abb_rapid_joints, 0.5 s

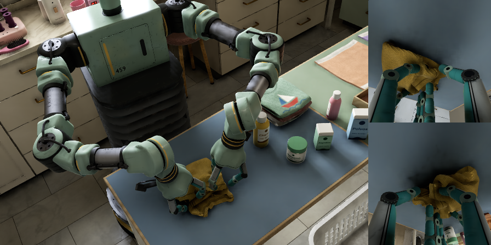R joints 81 19 -74 75 -126 108 72, 574 -40 862, -4 26 -96, -61 76 23, 45, tips 0 -30 147, 27 16 147, -26 15 147. L joints 88 24 -89 78 -110 95 80, 569 67 860, -4 -26 -96, 56 80 -24, 45, tips 0 30 147, 27 -15 146, -26 -15 147. Torso joints 276. Base. Camera 1124 -199 1704, -68 23 -70, 43 89 -12
T_ROB_R: MoveAbsJ [80.7,18.7,-74.1,74.7,-125.7,107.7,72.3], vmax, fine, tool0;
T_ROB_R: g_MoveTo 44.6;
T_ROB_R: Set_thumb [0.0,-30.0,146.9];
T_ROB_R: Set_index [26.7,15.6,147.0];
T_ROB_R: Set_middle [-26.1,14.9,146.7];
T_ROB_L: MoveAbsJ [88.2,23.9,-88.5,78.1,-109.5,94.8,80.5], vmax, fine, tool0;
T_ROB_L: g_MoveTo 44.6;
T_ROB_L: Set_thumb [0.0,30.3,146.5];
T_ROB_L: Set_index [26.5,-15.4,146.5];
T_ROB_L: Set_middle [-26.1,-14.8,146.5];
Set_torso [275.8];
Set_base [0.0,0.0,0.0];

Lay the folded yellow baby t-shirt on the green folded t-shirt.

T_ROB_R: MoveAbsJ [83.4,18.2,-74.4,71.3,-124.4,109.3,69.4], vmax, fine, tool0;
T_ROB_R: g_MoveTo 44.8;
T_ROB_R: Set_thumb [0.0,-30.1,146.9];
T_ROB_R: Set_index [26.9,15.9,147.2];
T_ROB_R: Set_middle [-26.0,14.9,147.3];
T_ROB_L: MoveAbsJ [90.5,22.6,-88.8,73.5,-108.1,97.0,76.6], vmax, fine, tool0;
T_ROB_L: g_MoveTo 44.9;
T_ROB_L: Set_thumb [0.0,30.4,146.5];
T_ROB_L: Set_index [26.3,-15.2,146.5];
T_ROB_L: Set_middle [-26.2,-14.8,146.5];
